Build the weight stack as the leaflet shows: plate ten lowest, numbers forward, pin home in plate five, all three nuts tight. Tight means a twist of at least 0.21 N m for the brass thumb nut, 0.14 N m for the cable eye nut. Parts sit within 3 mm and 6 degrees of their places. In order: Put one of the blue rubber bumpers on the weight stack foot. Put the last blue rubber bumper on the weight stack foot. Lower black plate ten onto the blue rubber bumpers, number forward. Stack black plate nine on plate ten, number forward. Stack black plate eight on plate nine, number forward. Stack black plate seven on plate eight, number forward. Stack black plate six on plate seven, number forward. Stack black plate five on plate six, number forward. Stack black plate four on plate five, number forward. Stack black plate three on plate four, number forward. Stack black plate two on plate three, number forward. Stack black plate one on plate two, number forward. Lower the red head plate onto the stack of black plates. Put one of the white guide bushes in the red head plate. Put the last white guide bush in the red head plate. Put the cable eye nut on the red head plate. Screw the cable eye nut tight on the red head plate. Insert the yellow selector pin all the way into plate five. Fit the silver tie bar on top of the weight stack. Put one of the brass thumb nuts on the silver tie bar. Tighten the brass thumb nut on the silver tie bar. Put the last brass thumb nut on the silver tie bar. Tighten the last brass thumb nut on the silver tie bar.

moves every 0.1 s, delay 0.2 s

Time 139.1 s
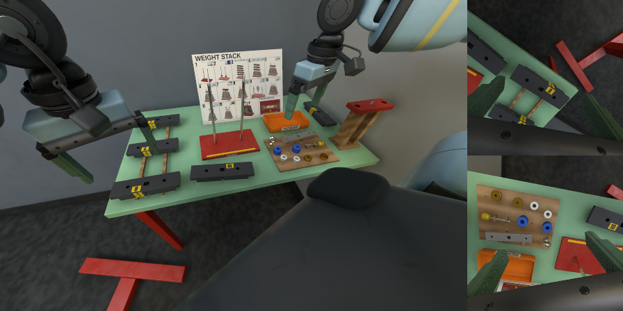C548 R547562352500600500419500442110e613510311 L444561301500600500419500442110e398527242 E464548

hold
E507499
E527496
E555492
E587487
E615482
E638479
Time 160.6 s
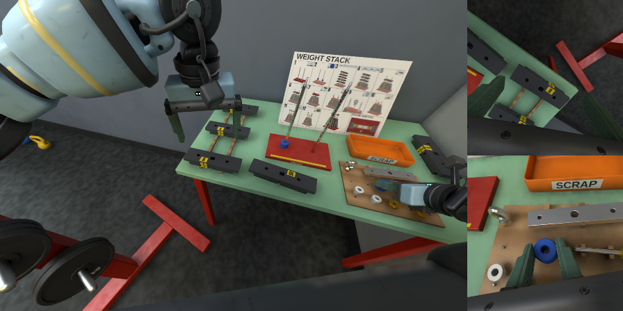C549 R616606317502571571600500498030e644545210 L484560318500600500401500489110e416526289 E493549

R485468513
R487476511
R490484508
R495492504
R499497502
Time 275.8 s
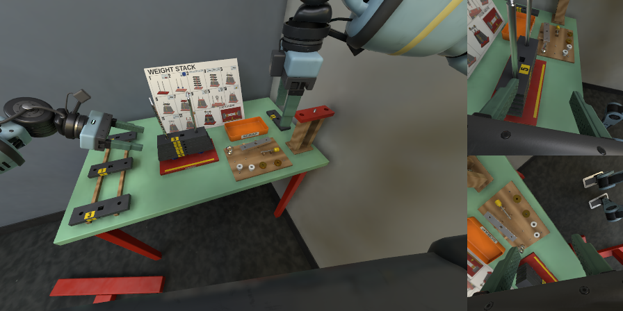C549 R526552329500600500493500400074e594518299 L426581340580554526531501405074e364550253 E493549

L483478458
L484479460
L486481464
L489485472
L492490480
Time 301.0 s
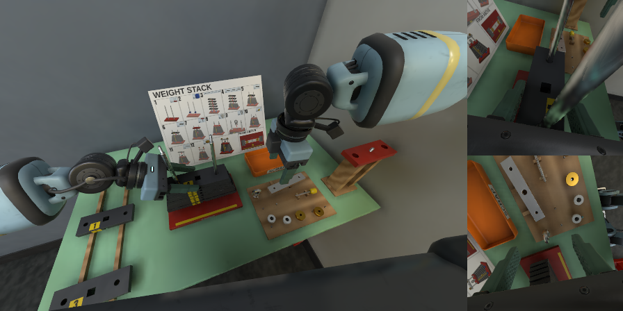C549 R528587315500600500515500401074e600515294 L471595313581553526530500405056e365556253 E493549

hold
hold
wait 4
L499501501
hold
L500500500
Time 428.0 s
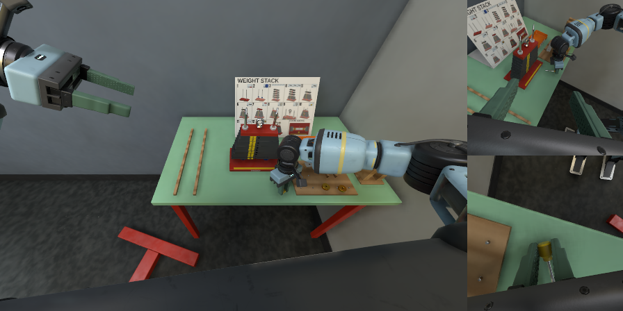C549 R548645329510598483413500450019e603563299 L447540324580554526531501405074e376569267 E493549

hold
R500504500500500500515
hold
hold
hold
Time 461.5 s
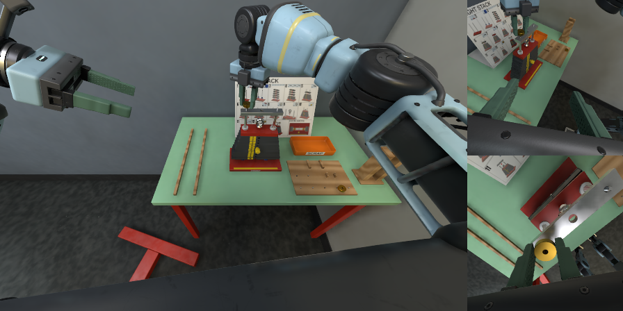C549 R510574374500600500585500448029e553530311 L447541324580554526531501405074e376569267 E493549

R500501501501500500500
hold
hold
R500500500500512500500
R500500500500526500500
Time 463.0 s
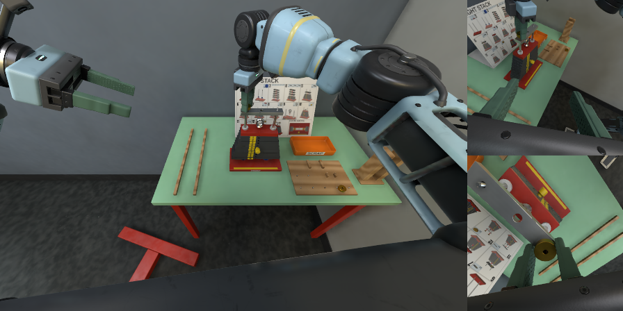C549 R510576373500600500441500419029e555530311 L447540324580554526531501405074e376569267 E493549

R499501500500558500500
R499501500500557500500e500499500
R498501500500557500500
R498501501500558500500e497496499
R498501501500558500500
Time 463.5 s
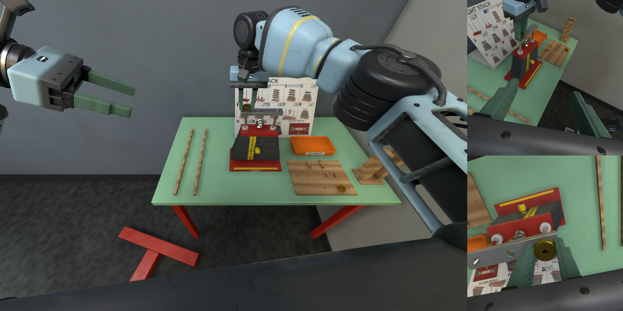C549 R509576373500600500401500514029e554529311 L447541324580554526531501405074e376569267 E493549

R499501501500557500500
R499501501500557500500
R499501502500558500500
R499501502500558500500e498498498
R499501502500555500500
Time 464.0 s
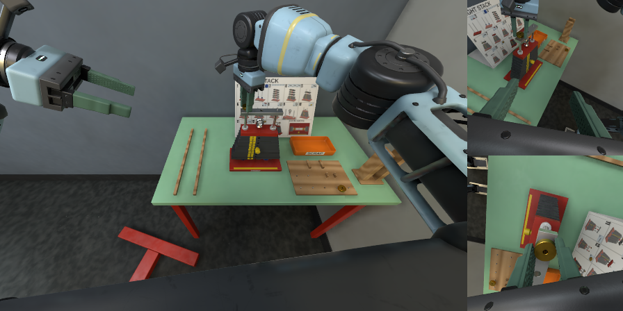C549 R509576373500600500465500594029e553529311 L447540324580554526531501405074e376569267 E493549

R499501501500545500500
R499501501501533500500
R499501501500518500500
hold
hold
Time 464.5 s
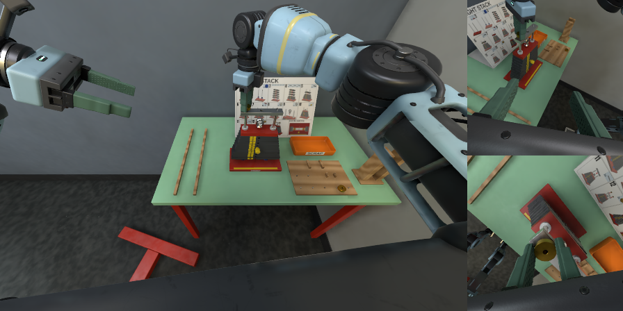C549 R509576374500600500552500585029e553528311 L447541324580554526531501405074e376569267 E493549

hold
R499501500500500501515
R499501500500500501508
R500501501500499500500
hold
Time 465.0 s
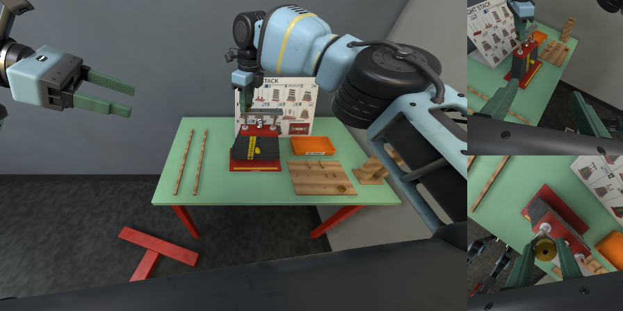C549 R509576374500600500557500582039e553528311 L447541324580554526531501405074e376569267 E493549

R500500500
hold
R500500500500494500500
R500499500500483500500
R500499500500469500500
R500500499500456500500e501498500
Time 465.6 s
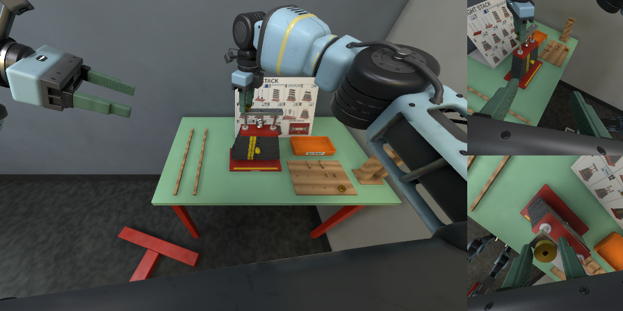C549 R509576374500600500553500585037e552528311 L447540324580554526531501405074e376569267 E493549

R500500499500449500500
R500500500500446500500
R500501500500445500500
R500500500500445500500e501501500
R501499499500446500500
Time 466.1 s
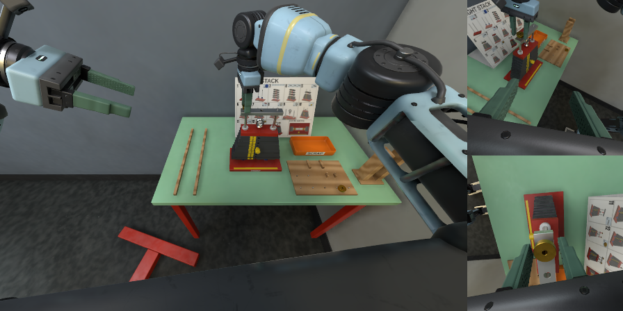C549 R509576374500600500476500597037e553529311 L447540324580554526531501405074e376569267 E493549

R501500499500446500500
R501501500500445500500e500500501
R500500500499445500500
R500499499500446500500
R501500499500446500500
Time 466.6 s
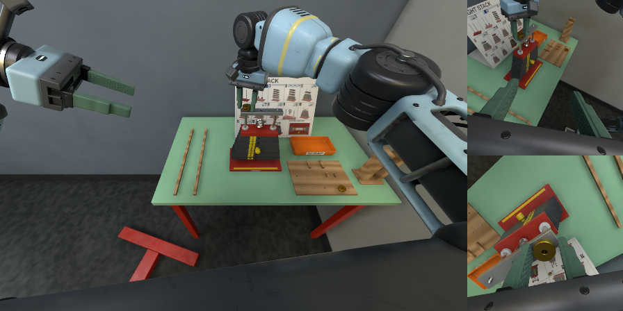C549 R509576374500600500404500529037e554529311 L447540324580554526531501405074e376569267 E493549

R501501500500445500500e500498500
R500501500500445500500
R500500500500446500500
R500500500500446500500
R500500501500445500500
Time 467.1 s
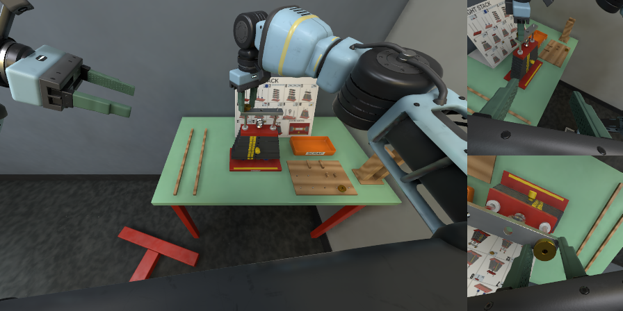C549 R509576373500600500426500433037e554529311 L447540324580554526531501405074e376569267 E493549

R500500501500445500500
R500500501500446500500e499499499
R500500501500446500500
R500499500501445500500
R500500500500445500500
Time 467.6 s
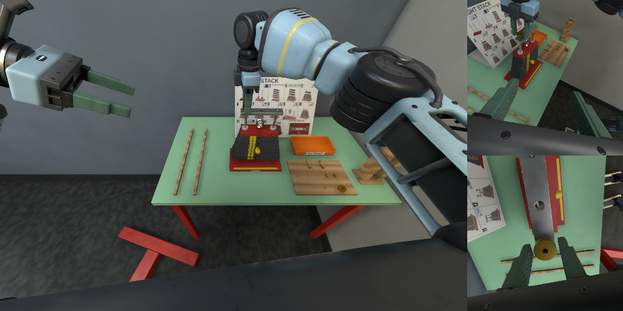C549 R509576374500600500519500402037e554530311 L447540324580554526531501405074e376569267 E493549

R500500500500446500500e499498500
R499500500500446500500
R500499500501446500500
R500500500500446500500
R500500500500451500500
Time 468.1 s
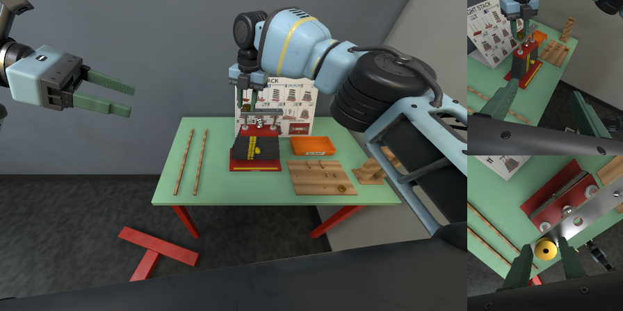C549 R509576374500600500590500456037e553530311 L447540324580554526531501405074e376569267 E493549

R500501500500462500500
R501501500500476500500
R500500500500490500500
R500500500500498500463
Re500496500
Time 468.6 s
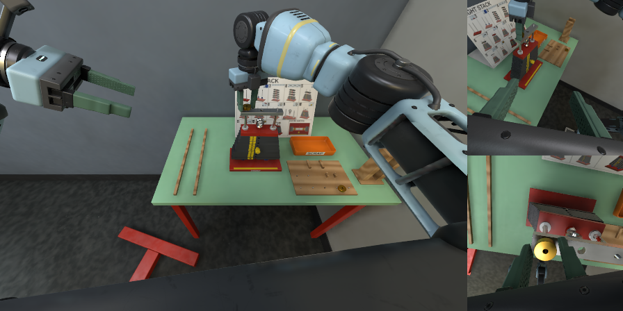C549 R509576374500600500591500541037e554532312 L447541324580554526531501405074e376569267 E493549

R500500500
hold
R500500500500506500500
R499501500500517500500
R500501500500531500500
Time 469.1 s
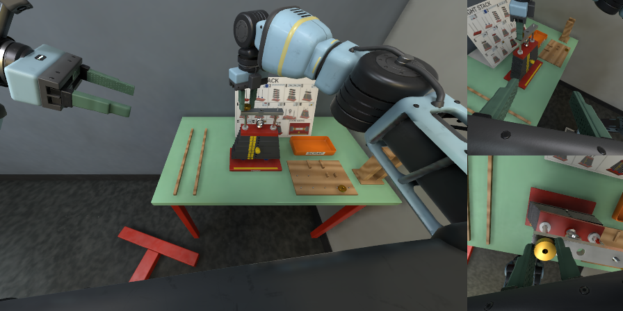C549 R509576374500600500590500543029e554530311 L447540324580554526531501405074e376569267 E493549

R500501500500544500500
R500501500500552500500
R500501500500554500500e500497499
R500501500500555500500
R500501500500555500500
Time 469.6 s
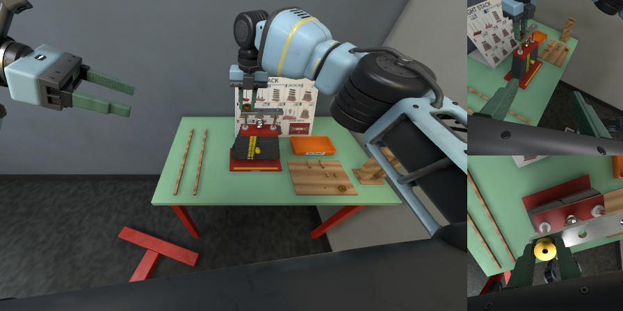C549 R509576374500600500598500480029e554531311 L447540324580554526531501405074e376569267 E493549

R499501500500555500500
R499501500500555500500
R499501501500554500500e499498499
R499501501500554500500
R499501501500555500500
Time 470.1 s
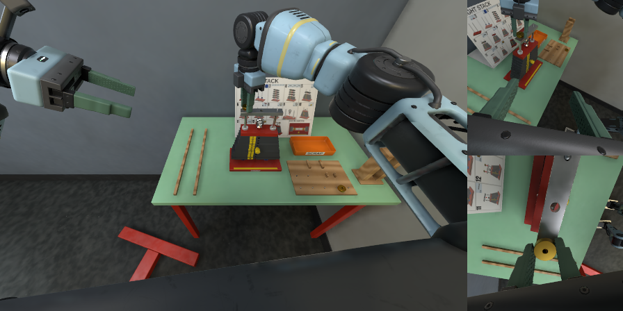C549 R509576374500600500533500406029e554531312 L447541324580554526531501405074e376569267 E493549

R499501501500555500500
R499501501500555500500e499497499
R499501501500555500500
R499501501500554500500
R499501501500554500500
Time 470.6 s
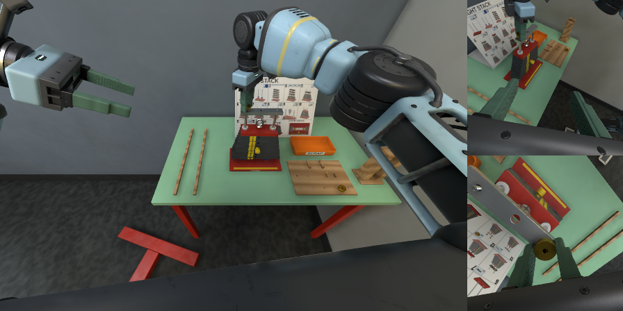C548 R509576374500600499436500423029e553530311 L447540324580554526531501405074e376569267 E493549

R499501501501555500500e502498500
R499501501501555500500
R499501501500554500500
R499501501500554500500
R499501501501555500500e502497499
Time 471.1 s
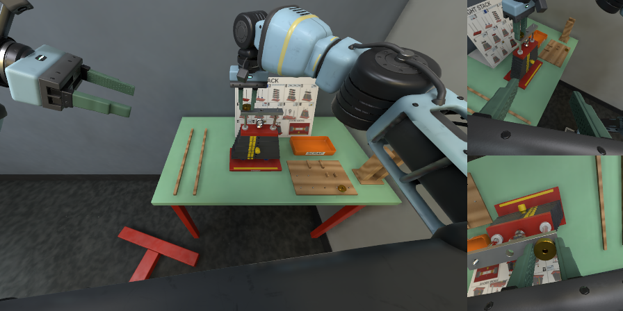C548 R509576373500600500401500514029e553529311 L447540324580554526531501405074e376569267 E493549

R499501501501555500500
R499501501500555500500
R499501501500555501500
R499501501500555500500e501497499
R499501500500554500500 Le500500500
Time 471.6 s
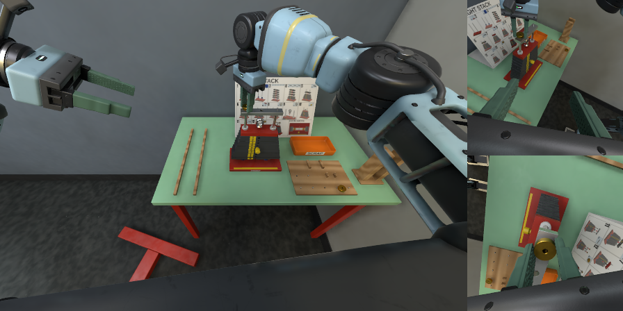C548 R509576374500600500461500592029e553529311 L447540324580554526531501405074e376569267 E493549

R500501500501548500500
R500501500500538500500
R500501500500524500500
R500501500500510500500
hold
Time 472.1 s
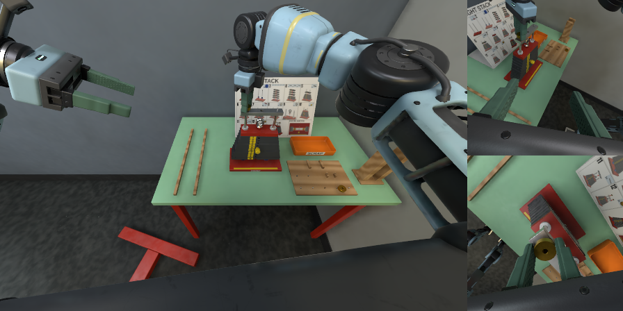C549 R509576374500600500549500587029e554527311 L447541324580554526531501405074e376569267 E493549

hold
R500501500500500500515
R500501500500500500508
hold
hold
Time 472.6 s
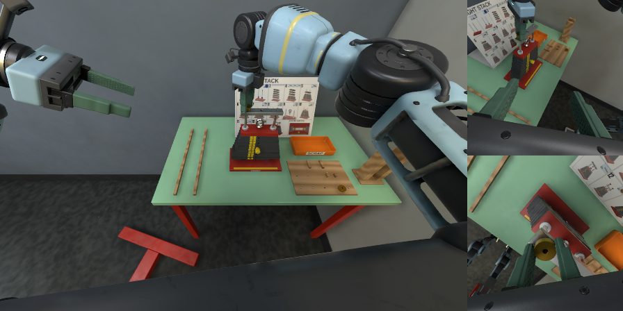C549 R509576374500600500557500582031e554527311 L447540324580554526531501405074e376569267 E493549

R500500500500498500500
R500500500500488500500
R500500500500476500500
R500499500500462500500
R500500500500451500500
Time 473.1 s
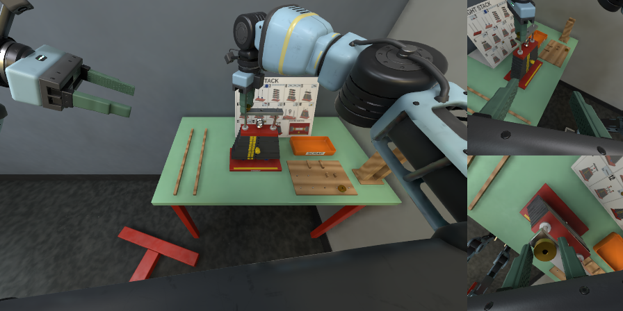C549 R509577374500600500551500586037e554528311 L447540324580554526531501405074e376569267 E493549

R500500500500447500500
R500500500500446500500e500500500
R500499500500445500500
R499499500500445500500
R500500500500445500500
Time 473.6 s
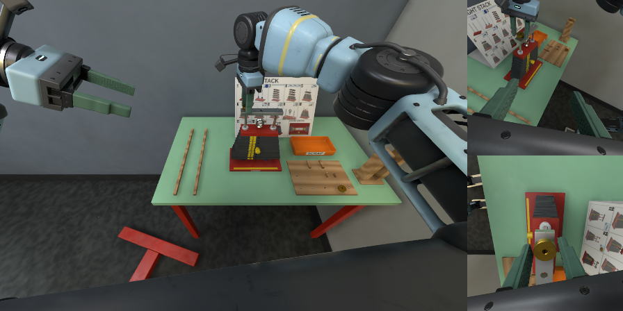C549 R509576374500600500466500594037e554529311 L447540324580554526531501405074e376569267 E493549

R500501500500445500500e500500500
R500501500500445500500
R500500500500446500500
R500500500500446500500
R500500500500445499500e498500500
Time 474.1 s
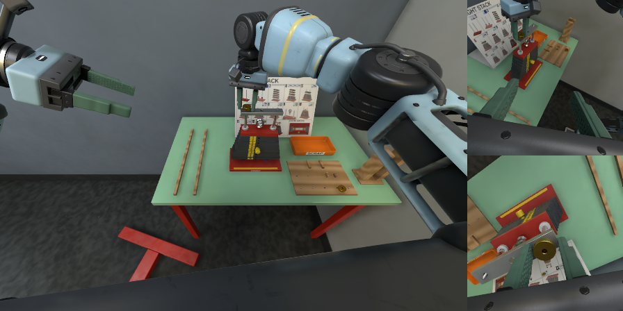C549 R509576374500600500402500519037e554529311 L447540324580554526531501405074e376569267 E493549

R500501500500445499500
R500500500500445500500
R500500501500446500500e499499500
R500500501500446500500
R500500500500445500500
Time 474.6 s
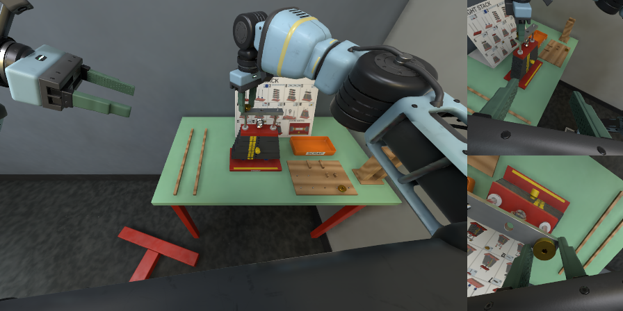C549 R509576373500600500433500426037e554530311 L447540324580554526531501405074e376569267 E493549

R500500500500445500500
R500500500500445500500e499499500
R500500500500445500500
R500500500500446500500
R500502500500446500500
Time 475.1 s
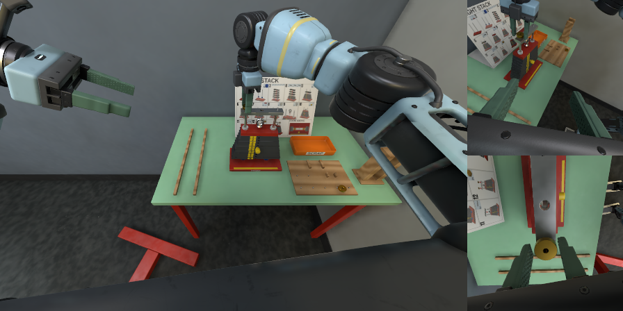C549 R509576374500600500529500404037e553530311 L447540324580554526531501405074e376569267 E493549

R500500500500445500500
R500500500500445500500e501498499
R500499500500445500500
R500499500501447500500
R499500500500457500500
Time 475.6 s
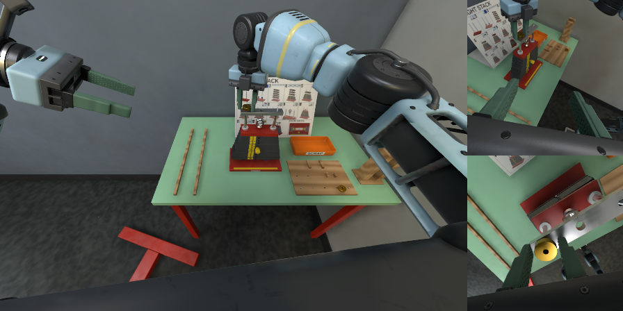C549 R509577374500600500597500476037e553531311 L447540324580554526531501405074e376569267 E493549

R500500500500469500500
R499500500500483500500
R500500500500495500463
hold
hold
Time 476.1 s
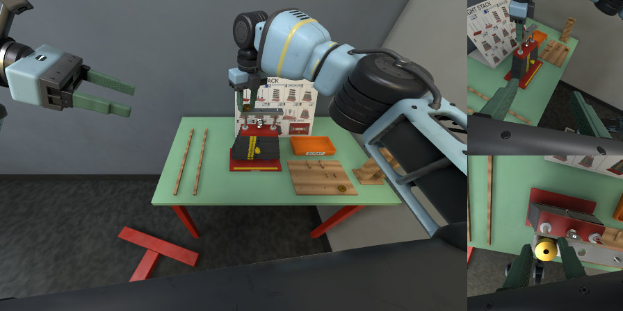C549 R509576374500600500590500543037e554531311 L447540324580554526531501405074e376569267 E493549

hold
R499500499500502500500
R499500500500511500500
R499501500500524501500e500497500
R499501500500538501500
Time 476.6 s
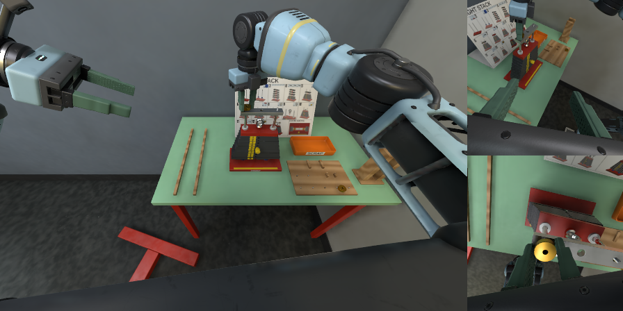C549 R509576374500600500591499541029e554531311 L447540324580554526531501405074e376569267 E493549

R499501500500549500500
R499501499500554500500
R499501499500555500500
R499501499500554500500e500498500
R499501499500555501500
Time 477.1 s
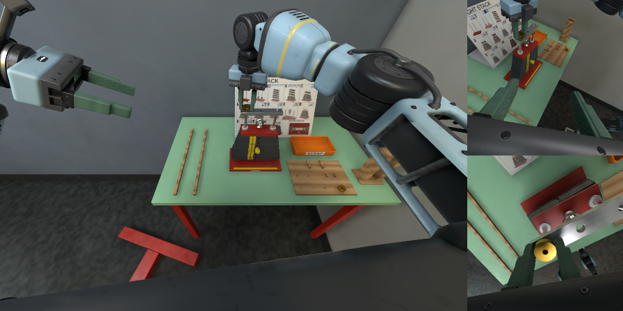C549 R509577374501600501592500461029e554531311 L447541324580554526531501405074e376569267 E493549

R499501500500555500500
R498501500499554500500
R498501500500555501500e499498500
R498501500500555500500
R499501500500555500500
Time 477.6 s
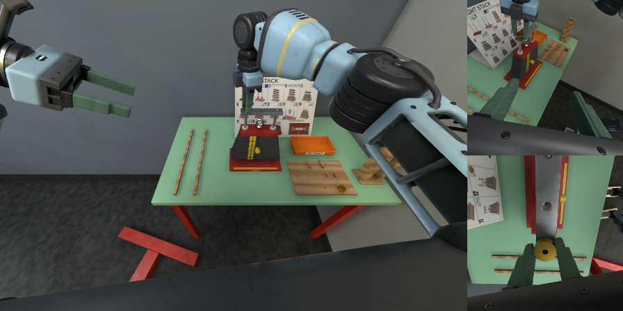C548 R510576374501600500525500403029e553531312 L447540324580554526531501405074e376569267 E493549

R499501501500554500500
R499501500500554500500e500498500
R500501500500555501500
R499501500500555500500
R499501500500555500500
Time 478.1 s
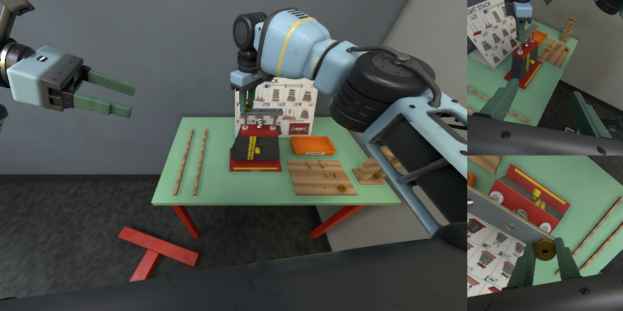C548 R509576374501600499423500436028e553530311 L447540324580554526531501405074e376569267 E493549

R499501500500555500500e500497499
R499501500500554500500
R499501500501554500500
R499501500501555500500
R499501500500555500500e499498500
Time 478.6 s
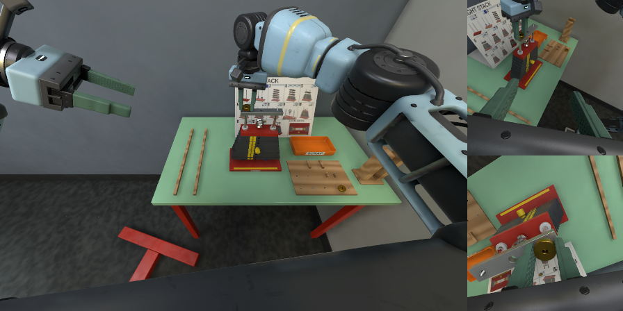C549 R509577374500600499406500533028e553529311 L447540324580554526531501405074e376569267 E493549

R499501500500554500500
R499501500500554500500
R499501500500555501500
R499501500500555501500e500497501
R499501500500553500500
